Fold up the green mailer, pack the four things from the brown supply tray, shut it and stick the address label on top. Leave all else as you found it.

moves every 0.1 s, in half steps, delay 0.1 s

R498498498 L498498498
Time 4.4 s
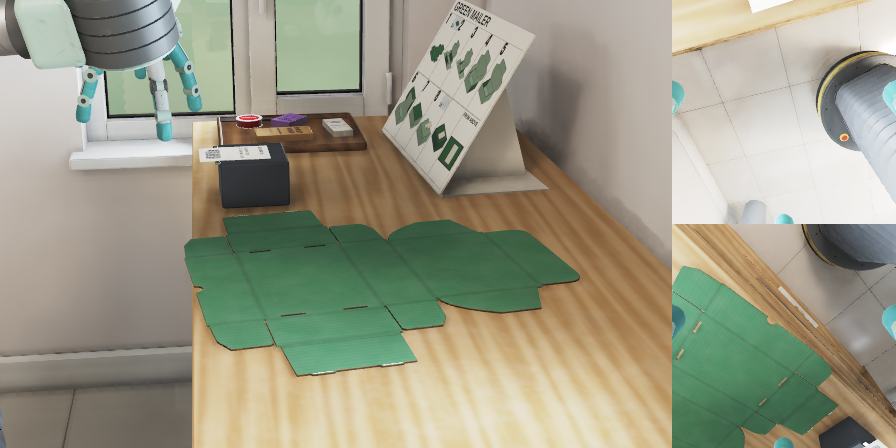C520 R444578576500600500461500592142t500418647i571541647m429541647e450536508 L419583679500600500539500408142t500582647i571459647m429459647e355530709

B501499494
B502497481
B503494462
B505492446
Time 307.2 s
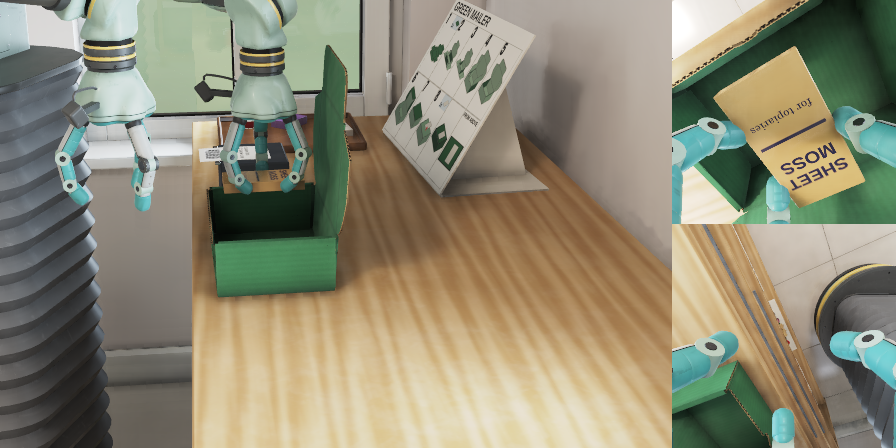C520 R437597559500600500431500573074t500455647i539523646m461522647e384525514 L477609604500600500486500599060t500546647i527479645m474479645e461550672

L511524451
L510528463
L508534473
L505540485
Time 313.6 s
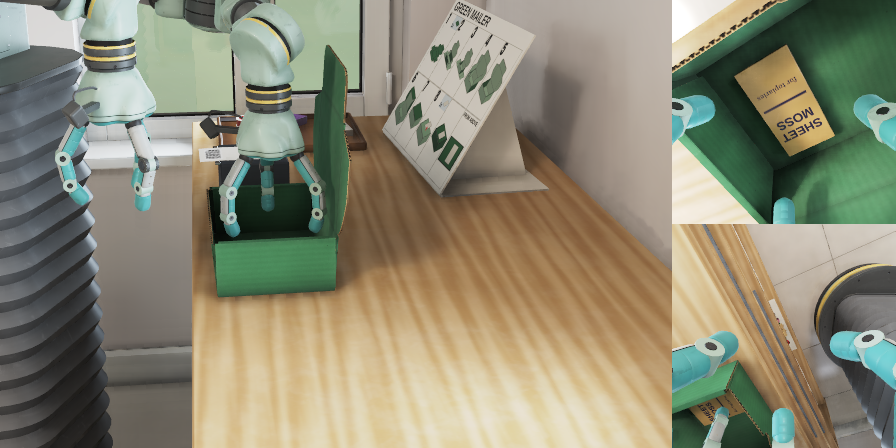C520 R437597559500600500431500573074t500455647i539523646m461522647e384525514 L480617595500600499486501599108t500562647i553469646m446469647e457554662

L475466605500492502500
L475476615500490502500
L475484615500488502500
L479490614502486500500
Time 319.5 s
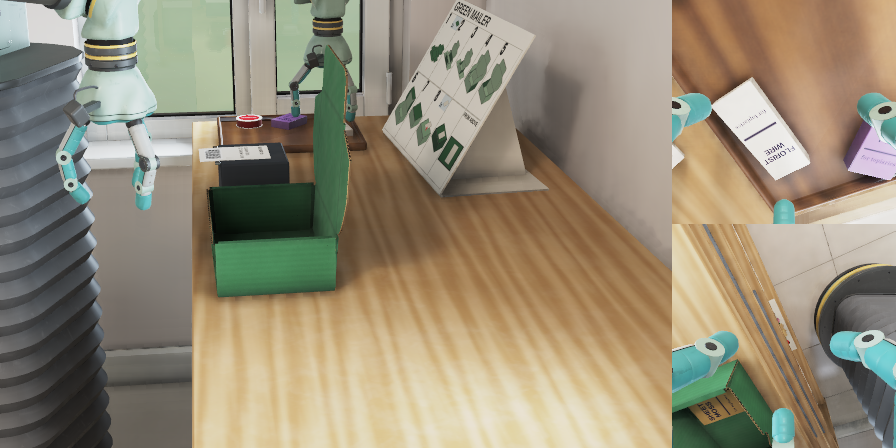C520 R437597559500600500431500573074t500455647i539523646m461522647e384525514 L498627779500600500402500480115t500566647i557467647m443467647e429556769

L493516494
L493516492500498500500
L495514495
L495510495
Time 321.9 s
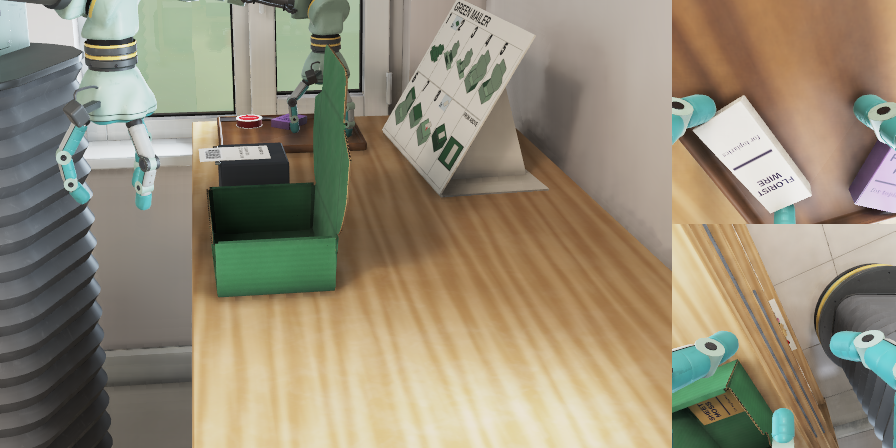C520 R437597559500600500431500573074t500455647i539523646m461522647e384525514 L497635778500600500402500479109t500561647i553470646m444468647e428559768

Lt500497500
Lm499500500
Lt500498500
hold
Lt500503500i498500500m501500500
Lt500499500i493503501m506503501
Lt500495500i488507501m511506501
Lt500489500i484509500m516509501
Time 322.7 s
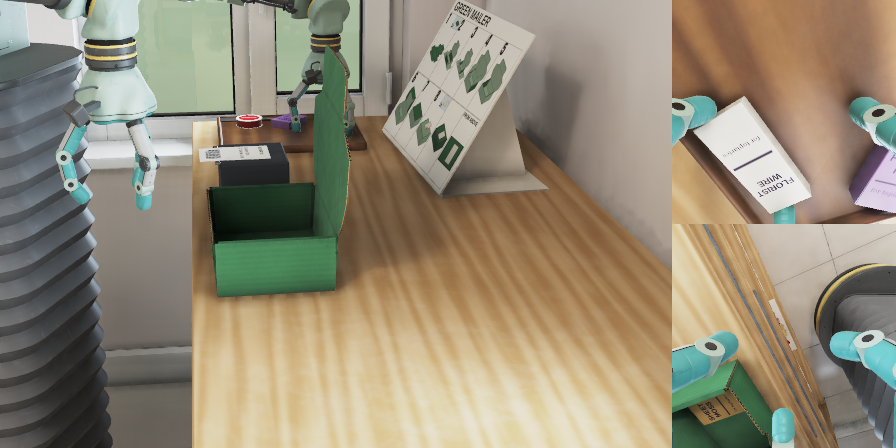C520 R437597559500600500431500573074t500455647i539523646m461522647e384525514 L497635778500600500402500479105t500558647i552471647m444468647e428559768

hold
Li485506499
hold
hold
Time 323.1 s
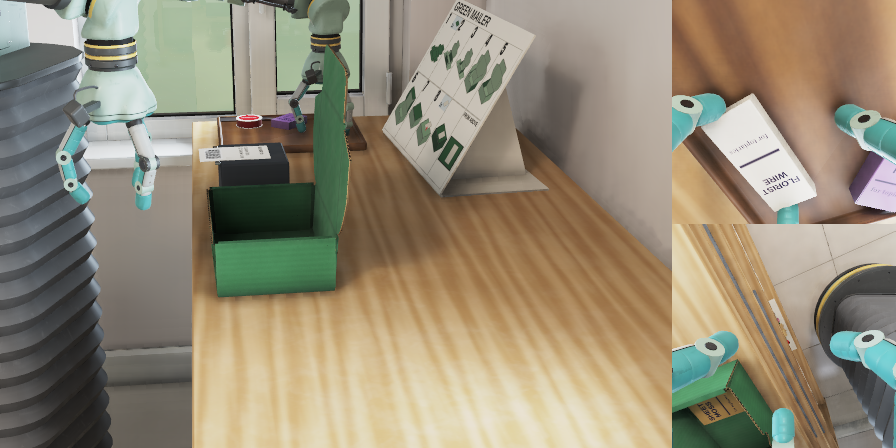C520 R437597559500600500431500573074t500455647i539523646m461522647e384525514 L497635778500600500402500479095t500548647i550476647m444472647e428559768

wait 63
L498494498
L498492498
hold
hold
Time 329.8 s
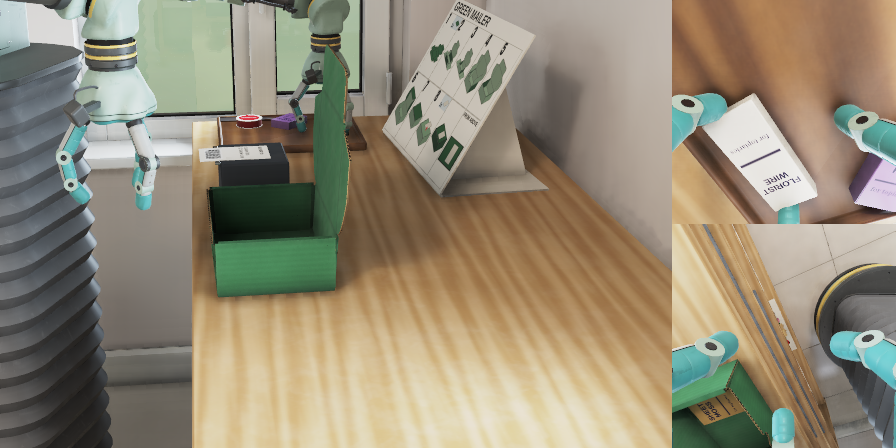C520 R437597559500600500431500573074t500455647i539523646m461522647e384525514 L497635778500600500402500479094t500548647i550477647m444473647e428559768

L497494497
hold
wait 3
Lt500493501i491502500m510502501
Lt500497502
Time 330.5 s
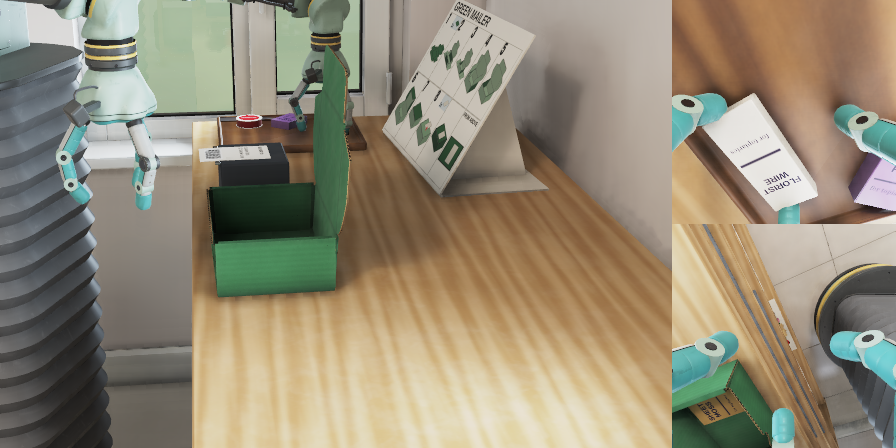C520 R437597559500600500431500573074t500455647i539523646m461522647e384525514 L497634778500600500402500479094t500548647i550477647m444473647e428559768

Lt500497502
Lt500497502i490501500
Lm510503501
Lt500496502
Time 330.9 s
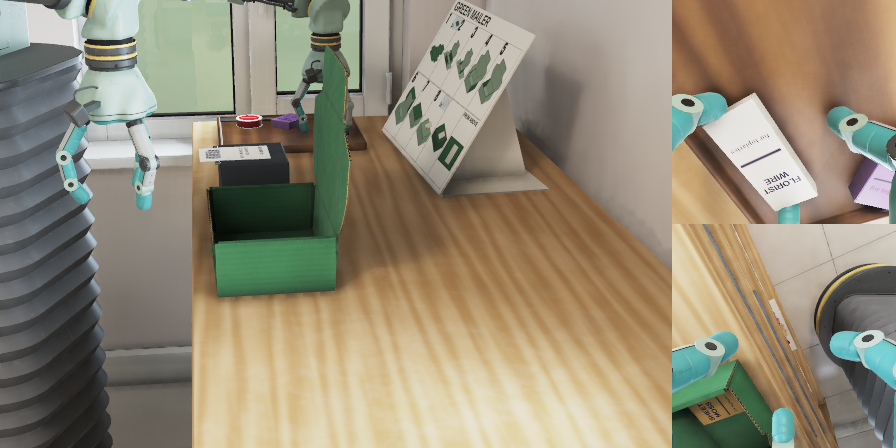C520 R437597559500600500431500573074t500455647i539523646m461522647e384525514 L497634778500600500402500479091t500542649i550477647m444473647e428559768

Lt500496501
hold
Lt500494501
hold
hold
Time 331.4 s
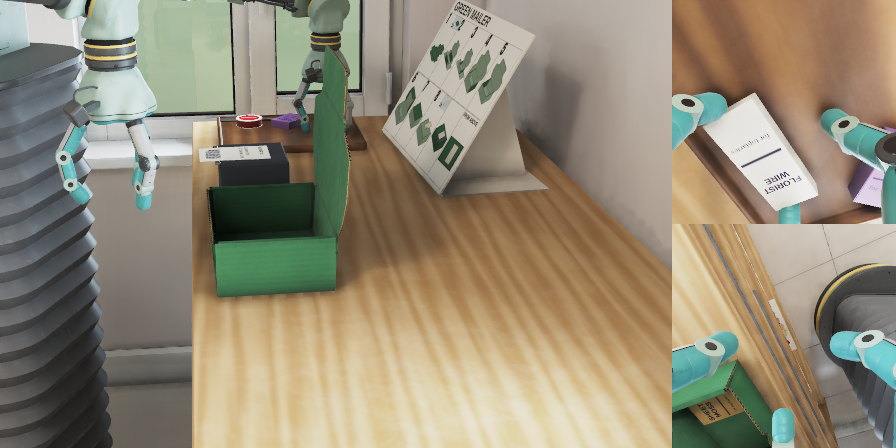C520 R437597559500600500431500573074t500455647i539523646m461522647e384525514 L497634778500600500402500479088t500538651i550477647m444473647e428559768

Lt500498500
Lt500500501m510502501
hold
L500498500
L500498500
L500494500
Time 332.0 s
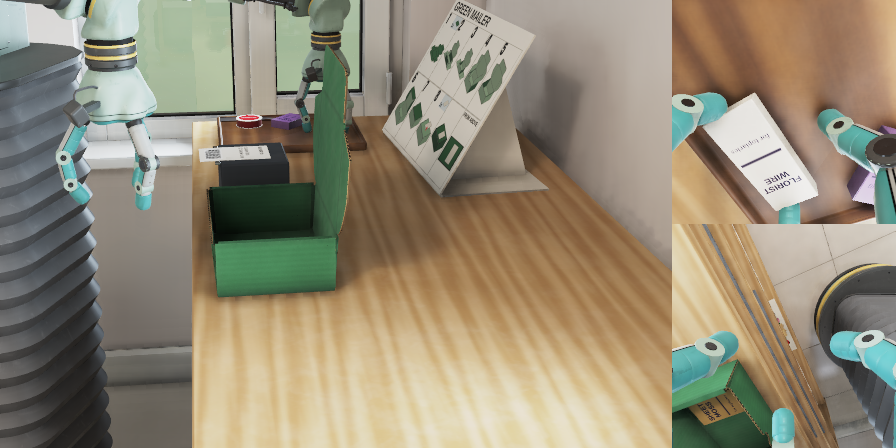C520 R437597559500600500431500573074t500455647i539523646m461522647e384525514 L497634778499600500402499478087t500537653i550477647m444473648e429559768

L498490502
L498486502
L496482501t500499500
L496480499
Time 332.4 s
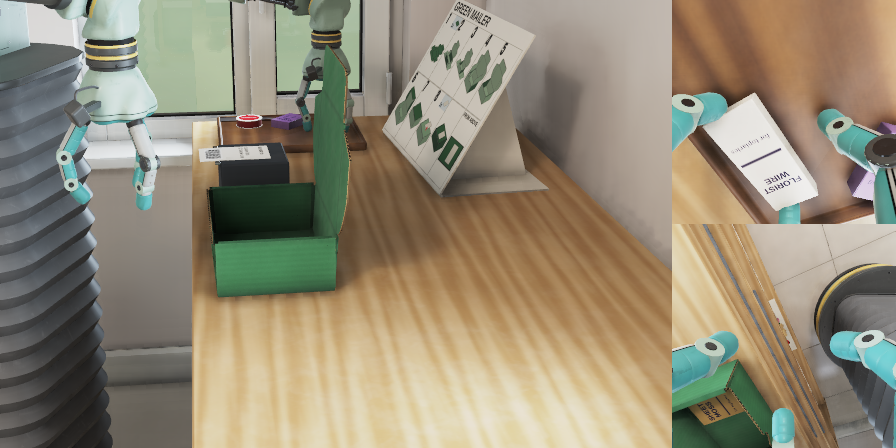C520 R437597559500600500431500573074t500455647i539523646m461522647e384525514 L497633778500600500402500479087t500536653i550477647m444473648e429558768

L497478497
L497480497
L497484497
hold
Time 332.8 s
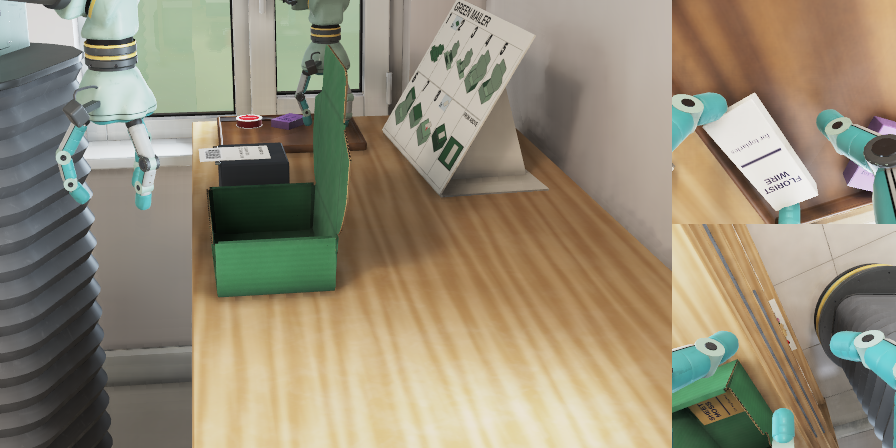C520 R437597559500600500431500573074t500455647i539523646m461522647e384525514 L497630778500600500402500479086t500536653i550477647m444473648e428557769

L498492498
hold
hold
hold
L495492495500502500500e500508502
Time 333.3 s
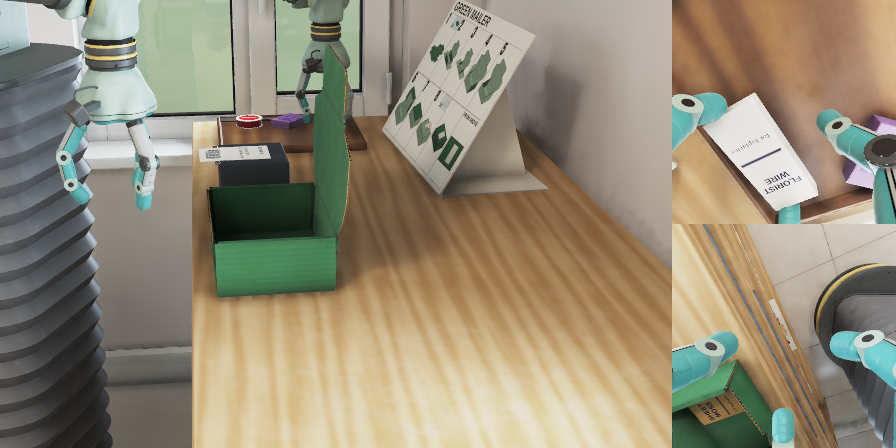C520 R437597559500600500431500573074t500455647i539523646m461522647e384525514 L497629778500600500402500479086t500536653i550477647m444473648e428556769

L492484490500504500500
L488474481500508500500
L485460474500512500500
L483456466500516500500
